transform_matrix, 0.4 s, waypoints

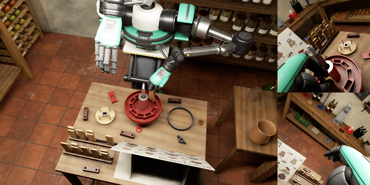R 560 -9 599, -1 0 -100, 100 0 -1, 96, tips 15 -12 123, 21 106 124, 4 106 125, -13 107 122, -28 104 102. L 356 97 213, -7 -17 -98, -85 52 -3, 3, tips 15 -36 124, 24 -53 126, 6 -54 125, -11 -43 56, -22 -42 51. Base. Camera 1075 179 1146, -58 -12 -81, -21 98 0
right matrix: -0.003 1.000 -0.007 0.560 1.000 0.003 -0.001 -0.009 -0.001 -0.007 -1.000 0.599; gripper: 0.096; thumb: 0.015 -0.012 0.123; index: 0.021 0.106 0.124; middle: 0.004 0.106 0.125; ring: -0.013 0.107 0.122; little: -0.028 0.104 0.102
left matrix: -0.515 -0.854 -0.069 0.356 -0.837 0.519 -0.170 0.097 0.181 -0.030 -0.983 0.213; gripper: 0.003; thumb: 0.015 -0.036 0.124; index: 0.024 -0.053 0.126; middle: 0.006 -0.054 0.125; ring: -0.011 -0.043 0.056; little: -0.022 -0.042 0.051
base: 0.000 0.000 0.000

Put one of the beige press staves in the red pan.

right matrix: -0.003 1.000 -0.007 0.560 1.000 0.003 -0.001 -0.009 -0.001 -0.007 -1.000 0.600
left matrix: -0.516 -0.854 -0.069 0.356 -0.837 0.519 -0.171 0.097 0.182 -0.031 -0.983 0.202; gripper: 0.000; thumb: 0.018 -0.050 0.120; index: 0.022 -0.044 0.123; middle: 0.006 -0.048 0.122; ring: -0.010 -0.043 0.056
